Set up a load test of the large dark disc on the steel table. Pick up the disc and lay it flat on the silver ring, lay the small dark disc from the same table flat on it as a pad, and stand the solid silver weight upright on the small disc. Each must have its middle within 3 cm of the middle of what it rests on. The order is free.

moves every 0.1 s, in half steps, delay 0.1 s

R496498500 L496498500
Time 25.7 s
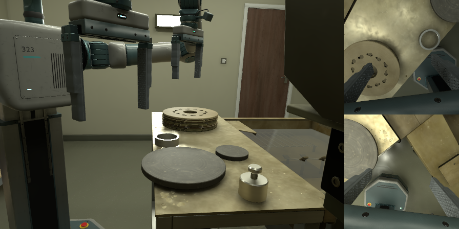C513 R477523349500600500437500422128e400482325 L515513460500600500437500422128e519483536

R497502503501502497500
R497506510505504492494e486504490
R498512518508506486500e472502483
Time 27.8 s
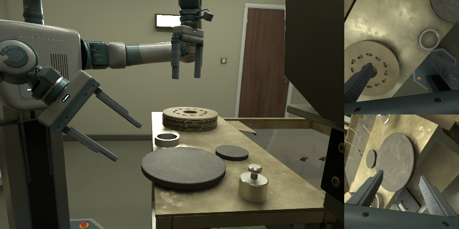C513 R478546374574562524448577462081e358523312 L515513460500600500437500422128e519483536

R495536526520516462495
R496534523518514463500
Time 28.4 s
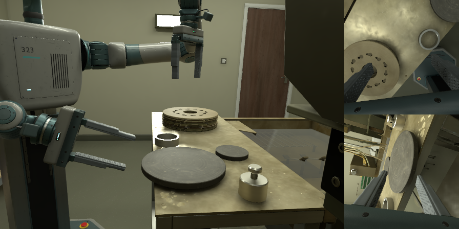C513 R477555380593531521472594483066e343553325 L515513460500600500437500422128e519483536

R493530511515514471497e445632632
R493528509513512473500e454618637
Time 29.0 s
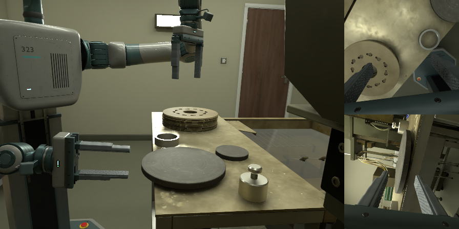C513 R476563383599506514494600497059e329583356 L515513460500600500437500422128e519483536

R496506501503506492497
hold
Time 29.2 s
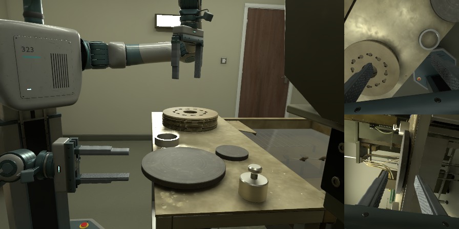C513 R476565383599501512499600500059e328587363 L515513460500600500437500422128e519483536

R498498501
hold
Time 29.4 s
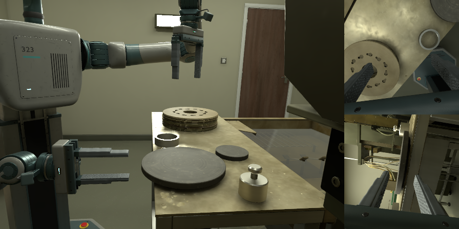C513 R476565383599500510500600500056e327588365 L515513460500600500437500422128e519483536

hold
hold
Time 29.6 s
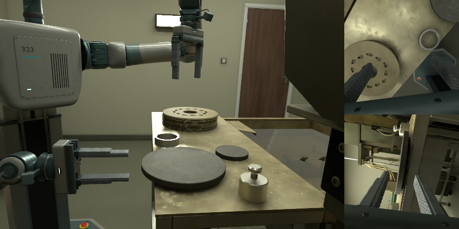C513 R476565383599500510500600500056e327588366 L515513460500600500437500422128e519483536

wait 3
R496496500
hold
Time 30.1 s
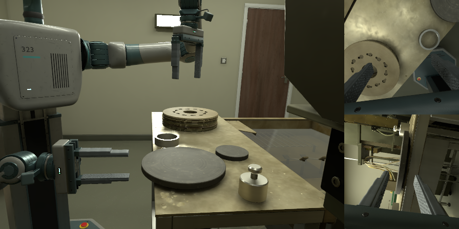C513 R476565384599500510500600500056e327588366 L515513460500600500437500422128e519483536

hold
hold
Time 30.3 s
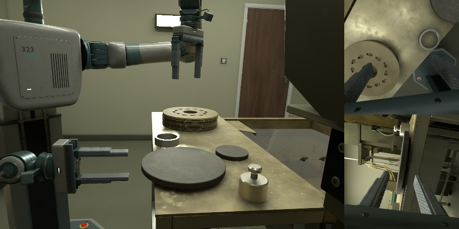C513 R475565383599500510500600500056e327588366 L515513460500600500437500422128e519483536

R500500500
R506500500
R513500501500500500496e518506508
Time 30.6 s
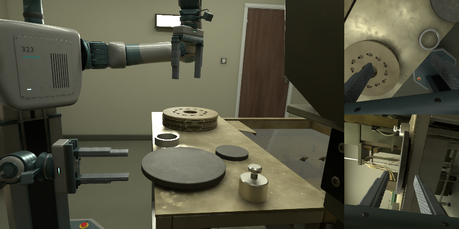C513 R475565383599500510500600500056e327588366 L515513460500600500437500422128e519483536

R524500502e529512515
R531500503500498500497e538516522
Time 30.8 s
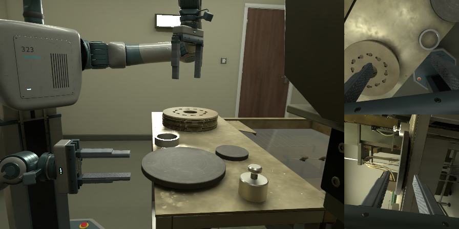C513 R477565384599500510500600500052e328588366 L515513460500600500437500422128e519483536

R540502504e546516525
R544502505500500500497e549516528
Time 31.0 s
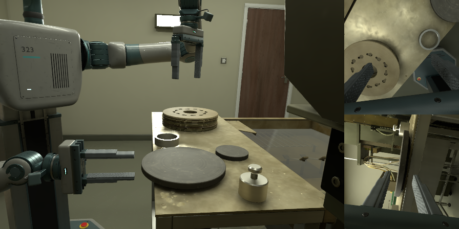C513 R480565384599500511500600500049e331589368 L515513460500600500437500422128e519483536

R543502507e550514530
R540502504e546514530
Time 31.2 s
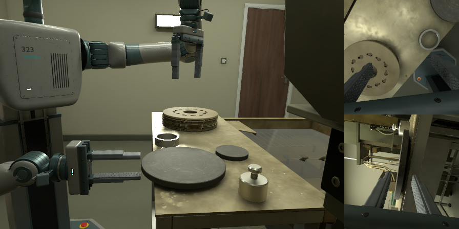C513 R484566384599500511500600500046e335591370 L515513460500600500437500422128e519483536

R531500503500500500500e538512526
R525500503e531510520
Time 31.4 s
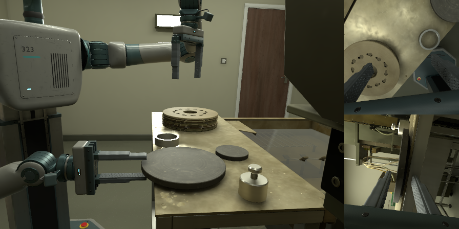C513 R488566385599500511500600500046e339592373 L515513460500600500437500422128e519483536

Re520506514
hold
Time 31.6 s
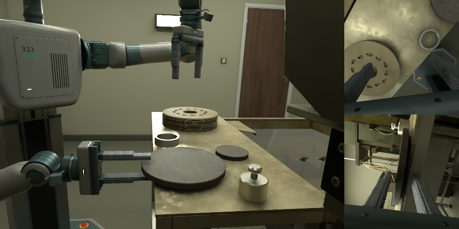C513 R490566385599500511500600500046e342593375 L515513461500600500437500422128e519483536

hold
R498498501
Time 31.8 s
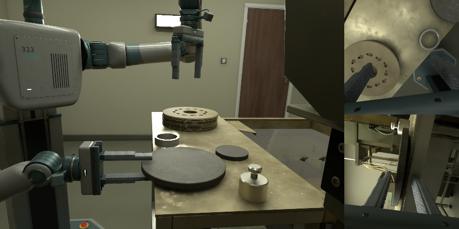C513 R490566385599500511500600500046e343593376 L515513461500600500437500422128e519483536

R498498501500500500460
R498498501500500500460
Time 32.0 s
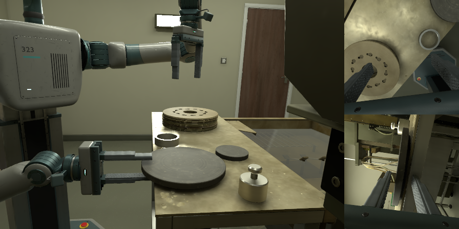C513 R490566385599500511500600500046e343593376 L515513460500600500437500422128e519483536

R497498499500500500467
R497502499
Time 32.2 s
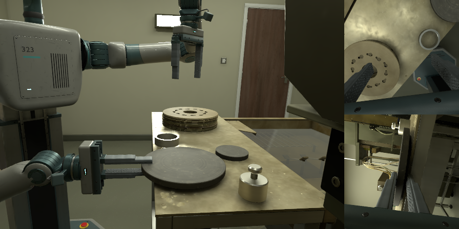C513 R491566385599500511500600500022e343593376 L515513461500600500437500422128e519483536

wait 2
R497498499
R497496499e504502509
R497490499e508504514
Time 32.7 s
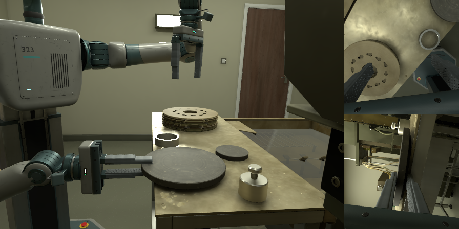C513 R491566385599500511500600500022e343593376 L515513461500600500437500422128e519483536

R497484499e511506517
R498476501e512504510
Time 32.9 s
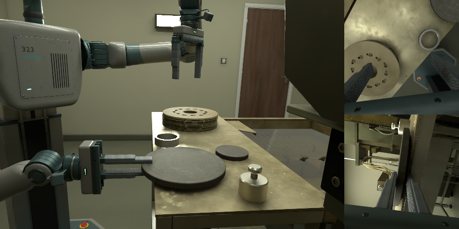C513 R491566385599500511500600500022e343594377 L515513460500600500437500422128e519483536

R498468501e514502508
R498464501e512500504
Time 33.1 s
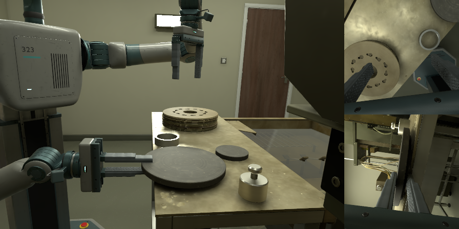C513 R491565385599503511497600500022e344594378 L515513460500600500437500422128e519483536

R498460501e511500500
R496458501
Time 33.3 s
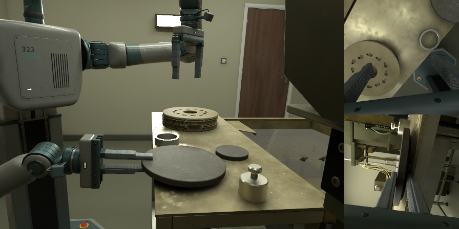C513 R491563385599506511494600500022e346594379 L515513460500600500437500422128e519483536

R497458503
R497456503
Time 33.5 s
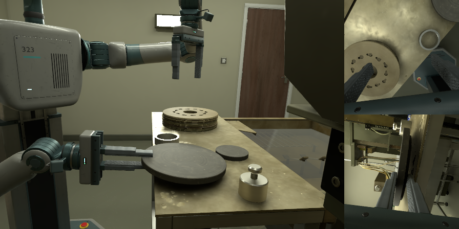C513 R491561385599506511494600500022e347595379 L516513460500600500437500422128e519483536

R498462501
R498466501
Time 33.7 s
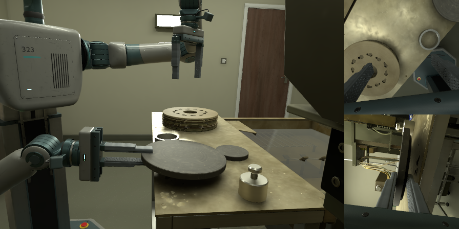C513 R491558385599506511494600499022e348594379 L515513460500600500437500422128e519483536

R498474501503500484500
hold
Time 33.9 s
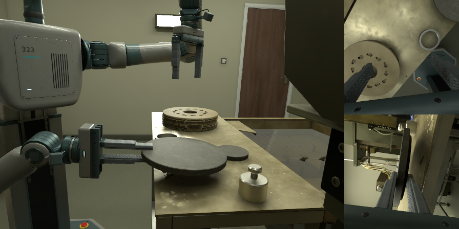C513 R491556385599505511495600499022e349594379 L515513460500600500437500422128e519483536

hold
hold
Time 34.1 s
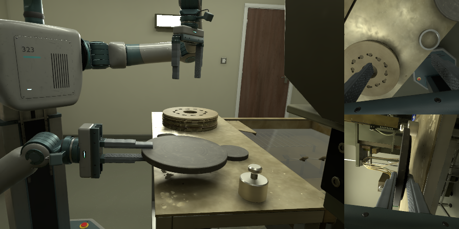C513 R491556385599503511497600500022e349594379 L515513460500600500437500422128e519483536

hold
R497486503501498485500
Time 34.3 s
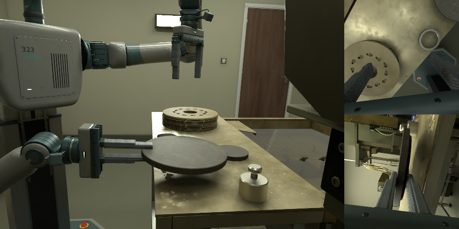C513 R491556385599504511496600500022e349594379 L515513460500600500437500422128e519483536

hold
hold
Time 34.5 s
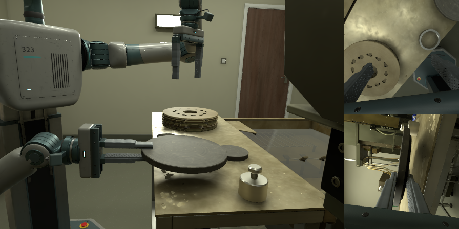C513 R491556385599502511498600500022e349594379 L515513460500600500437500422128e519483536

R496490500
hold
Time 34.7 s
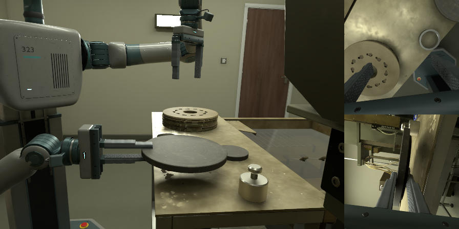C513 R491556385599502511498600500022e348594378 L515513460500600500437500422128e519483536

R496488501501500487500
R496488506
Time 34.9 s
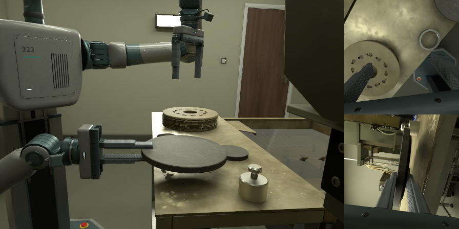C513 R491556385599502511498600500022e348594378 L515513460500600500437500422128e519483536

R495486508501498487500
R494484517
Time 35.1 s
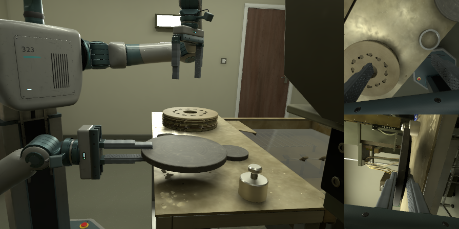C513 R491556385599501511499600500022e348594379 L515513460500600500437500422128e519483536

R491482523501496487500
R490484530501496487500
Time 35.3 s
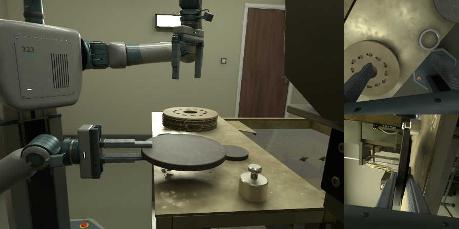C513 R490555386599500512500600500022e348594379 L515513460500600500437500422128e519483536

R487482535501492487500
R485482540501492487500
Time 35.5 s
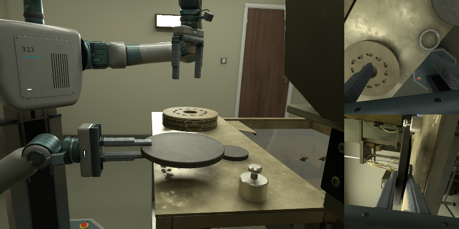C513 R490555389599499513501600500022e347595380 L515513460500600500437500422128e519483536

R484482542499492487500
R485484546501492487500
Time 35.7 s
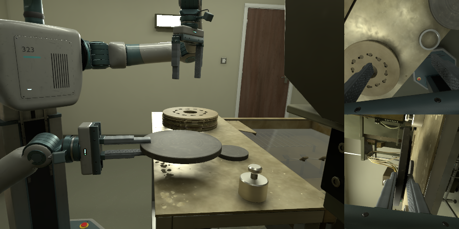C513 R489554392599499516501600500022e347594379 L515513460500600500437500422128e519483536

R485484551501490487500
R485484555502488489500
